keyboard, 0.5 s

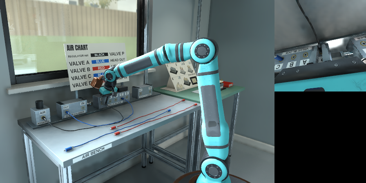R -209 424 1334, -28 91 30, -72 0 -70, 13. Camera 483, 0 25 97, 100 -1 0

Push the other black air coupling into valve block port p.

> a8 w8 x13
